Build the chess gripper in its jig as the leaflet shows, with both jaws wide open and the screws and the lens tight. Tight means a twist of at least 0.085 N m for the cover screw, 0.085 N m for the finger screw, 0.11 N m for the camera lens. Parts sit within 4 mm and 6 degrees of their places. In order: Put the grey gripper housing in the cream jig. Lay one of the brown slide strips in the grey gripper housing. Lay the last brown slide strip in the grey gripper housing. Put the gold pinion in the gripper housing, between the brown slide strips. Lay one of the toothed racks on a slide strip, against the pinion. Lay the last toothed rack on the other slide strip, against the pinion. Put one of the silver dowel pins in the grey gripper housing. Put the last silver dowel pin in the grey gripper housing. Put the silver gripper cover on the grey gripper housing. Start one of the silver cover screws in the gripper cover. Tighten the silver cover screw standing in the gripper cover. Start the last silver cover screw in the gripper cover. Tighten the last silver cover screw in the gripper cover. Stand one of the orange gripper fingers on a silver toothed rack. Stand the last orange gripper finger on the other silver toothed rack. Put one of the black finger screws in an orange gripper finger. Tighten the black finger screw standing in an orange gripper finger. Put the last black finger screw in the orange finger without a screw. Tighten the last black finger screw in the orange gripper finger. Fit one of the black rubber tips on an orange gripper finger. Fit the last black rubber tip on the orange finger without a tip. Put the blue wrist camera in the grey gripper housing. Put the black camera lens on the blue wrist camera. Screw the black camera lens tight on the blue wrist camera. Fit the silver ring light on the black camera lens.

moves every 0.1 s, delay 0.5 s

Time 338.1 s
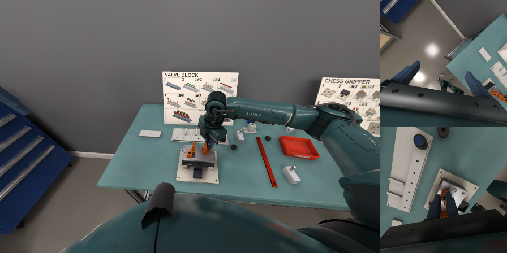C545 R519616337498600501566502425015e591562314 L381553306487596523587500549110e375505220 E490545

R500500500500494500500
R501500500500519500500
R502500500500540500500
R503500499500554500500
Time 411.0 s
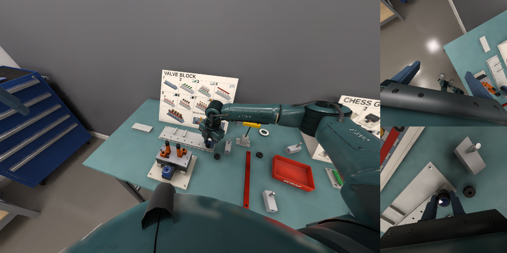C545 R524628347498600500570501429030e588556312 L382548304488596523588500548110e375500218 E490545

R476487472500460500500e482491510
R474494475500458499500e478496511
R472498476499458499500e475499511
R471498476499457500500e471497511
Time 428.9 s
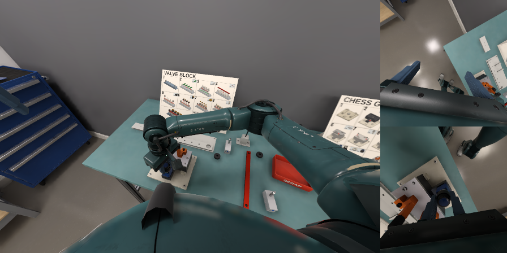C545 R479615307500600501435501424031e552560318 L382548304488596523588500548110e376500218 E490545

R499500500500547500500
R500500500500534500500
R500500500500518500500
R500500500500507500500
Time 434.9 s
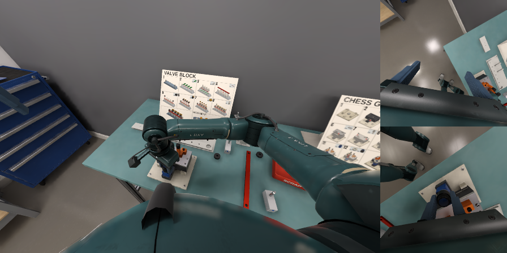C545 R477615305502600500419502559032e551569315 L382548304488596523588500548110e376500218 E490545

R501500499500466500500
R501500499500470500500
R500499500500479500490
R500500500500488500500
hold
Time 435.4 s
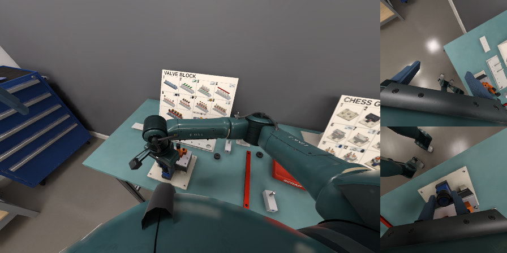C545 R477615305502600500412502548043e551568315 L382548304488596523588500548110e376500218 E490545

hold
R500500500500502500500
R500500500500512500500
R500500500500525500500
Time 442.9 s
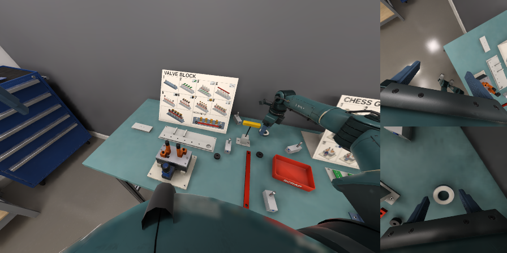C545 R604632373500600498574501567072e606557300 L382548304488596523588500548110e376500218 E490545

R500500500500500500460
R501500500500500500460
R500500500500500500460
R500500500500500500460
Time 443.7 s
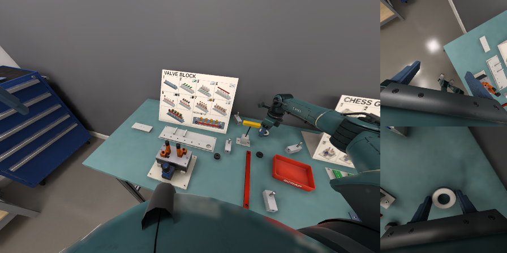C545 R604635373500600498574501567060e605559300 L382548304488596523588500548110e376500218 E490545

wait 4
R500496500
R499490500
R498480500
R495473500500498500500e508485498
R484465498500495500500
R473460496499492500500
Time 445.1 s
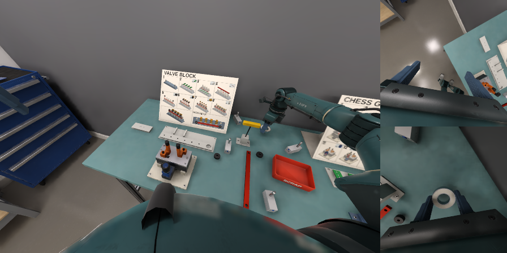C545 R602628373500600499573501568052e608555299 L382548304488596523588500548110e376500218 E490545

R461460494499488500500
R460463493500488500500
R459468490500486500500
R458474486499484500500
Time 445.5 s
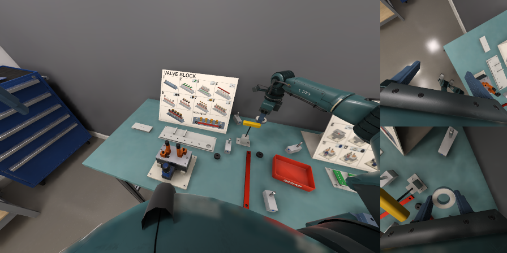C545 R587607370500600499561501580052e610549298 L382548304488596523588500548110e376500218 E490545

R455483483499482500500
R452491481500480501500
R450497478500479501500
R450500475499478500500e484497512
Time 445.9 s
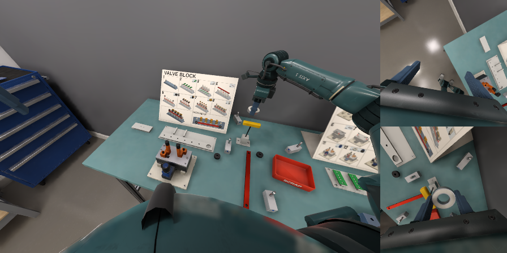C545 R570590367500600499545501589052e608544301 L382548304488596523588500548110e376500218 E490545

R450500475499478500500e481499513
R449499476500478500500e478501514
R449499475500478501500e474501515
R449500475500478501500e472501515
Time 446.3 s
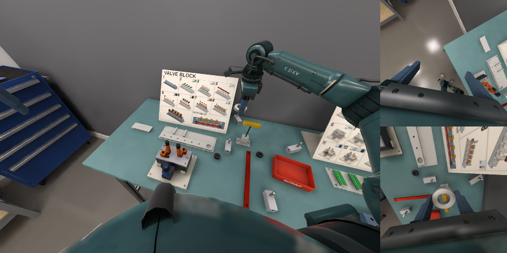C545 R550584359501600499519501598052e604542305 L382548304488596523588500548110e376500218 E490545

R449501475500479500500e468500515
R451503475500479500500
R454503473500480500500
R459506471500483500500
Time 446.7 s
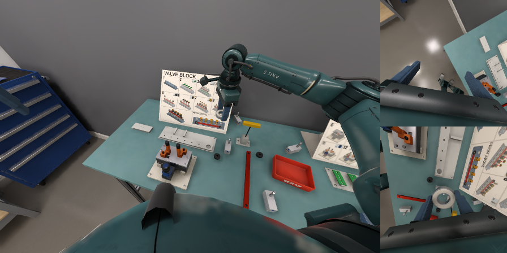C545 R528584347502600499485501599052e595542311 L382548304488596523588500548110e376500218 E490545

R463506468500485501500
R467507467499486501500
R469509467499487500500
R470511467500488500500
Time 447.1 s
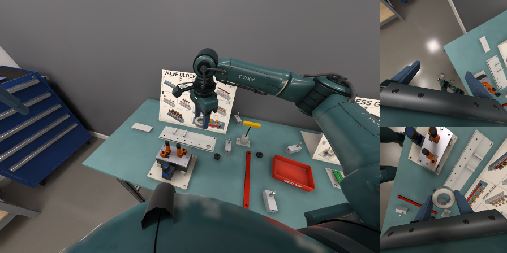C545 R507585336502600499455502589052e581542317 L382548304488596523588500548110e376500218 E490545

R469511468500488500500
R470510470500488500500
R476513476500491501500
R484516483500494501500
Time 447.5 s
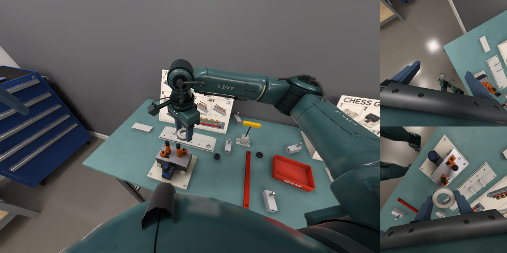C545 R492587322502600499436502577052e569544320 L382548304488596523588500548110e376500218 E490545

R493519491
R497521497500499500500
R500523500
R501522501
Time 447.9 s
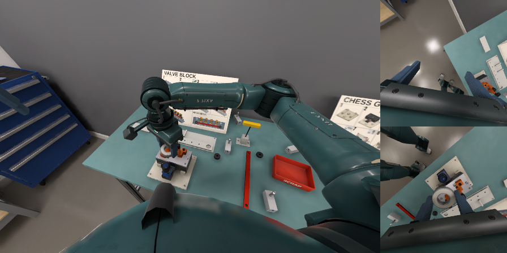C545 R479592308502600500423502564052e555546321 L382548304488596523588500548110e376500218 E490545

R501518500
R500513500
R500507500
hold
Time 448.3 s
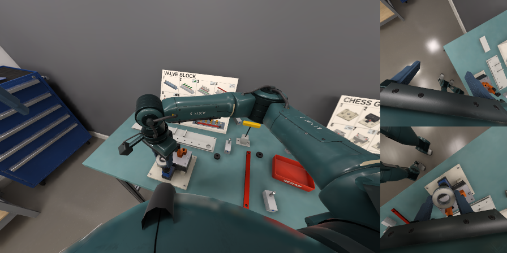C545 R477600305502600500421502561052e551550320 L382548304488596523588500548110e376500218 E490545

hold
hold
hold
hold
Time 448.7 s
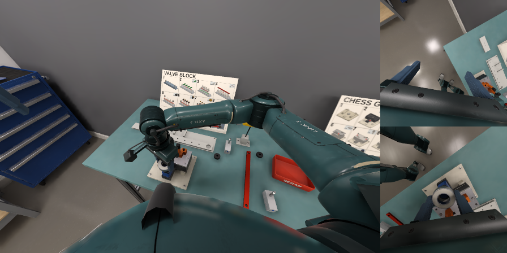C545 R477608305502600500421502561052e551554320 L382548304488596523588500548110e376500218 E490545

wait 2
R499500501
R499501501
R499503501
R499504500
R499505500
R499505500
R499504500
R500504501
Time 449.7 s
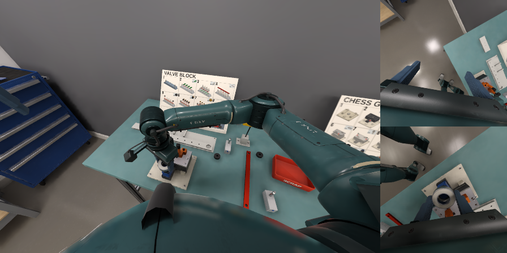C545 R477608305502600500421502561052e551555320 L382548304488596523588500548110e376500218 E490545

R500506500
R499507500
R499507501
R500508501
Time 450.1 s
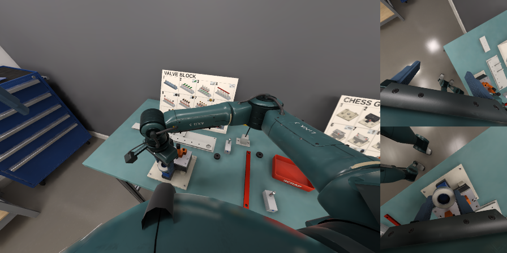C545 R476610305502600500421502561052e551556319 L382548304488596523588500548110e376500218 E490545

R500508501
R499507500
hold
hold
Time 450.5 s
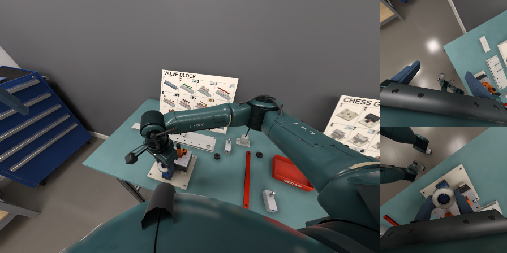C545 R476612305502600500421502561052e550556319 L382548304488596523588500548110e375500218 E490545

hold
hold
hold
R499504501
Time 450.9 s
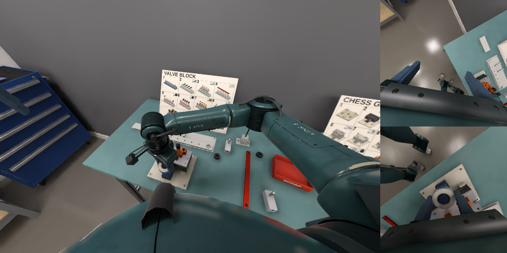C545 R476613305502600500421502561052e550557319 L382548304488596523588500548110e375500218 E490545

R500503500500500501514
R500502500500500501513
hold
hold
R500500500
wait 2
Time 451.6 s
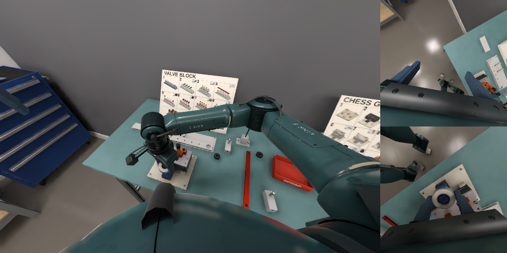C545 R476613305502600500421501561058e550557319 L382548304488596523588500548110e375500218 E490545

hold
R500496500
R500492500
R500485501
R500478501
R500471501
R500466501
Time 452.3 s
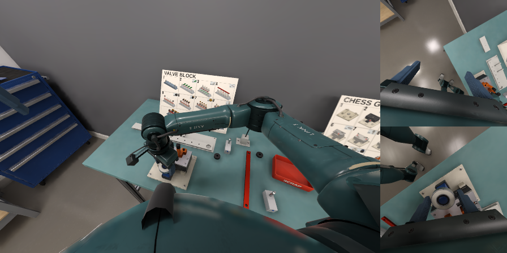C545 R476613305501600500421501561065e551557319 L382548304488596523588500548110e376500218 E490545

R500464500
R500465498
R500470498
R500475500
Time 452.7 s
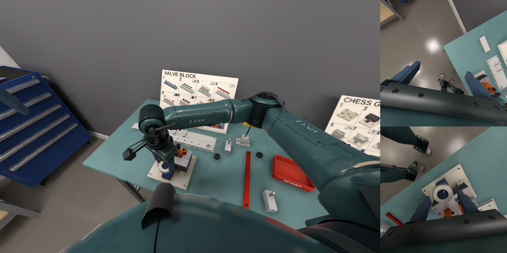C545 R476605306501600500421501561065e551554320 L382548304488596523588500548110e376500218 E490545

R500482501e499486501
R499489500e500484501
R499495500e498489500
R500498500e500498500
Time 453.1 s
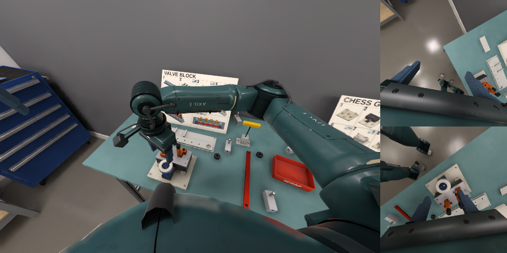C545 R476590305501600500421501561065e550547321 L382548304488596523588500548110e376500218 E490545

hold
hold
hold
hold
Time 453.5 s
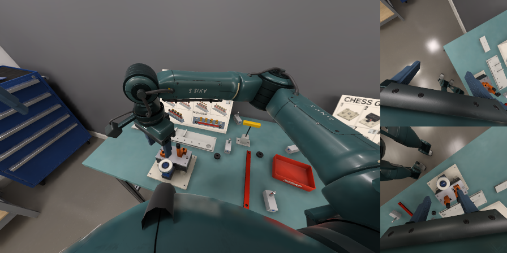C546 R476584306501600500421501562065e550540321 L382548305488596523588500547110e375501219 E490545

hold
hold
hold
hold
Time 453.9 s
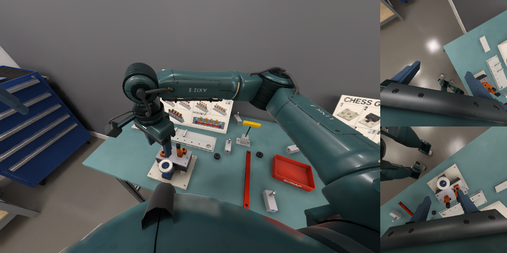C545 R476583305501600500421501561065e549539321 L382548304488596523588500548110e376500218 E490545

hold
hold
hold
hold
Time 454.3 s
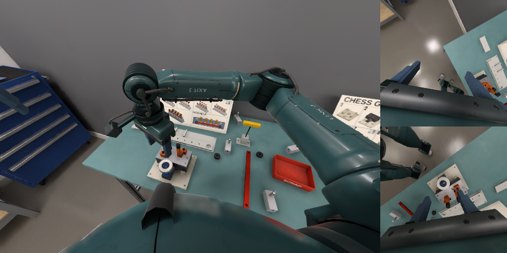C545 R476583305501600500421501561065e549540321 L382548304488596523588500548110e376500218 E490545

hold
hold
hold
hold
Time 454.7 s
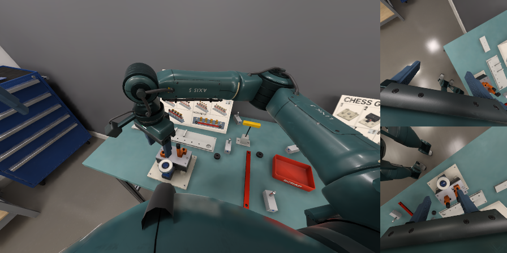C545 R476583305501600500421501561065e549540321 L382548304488596523588500548110e376500218 E490545

done
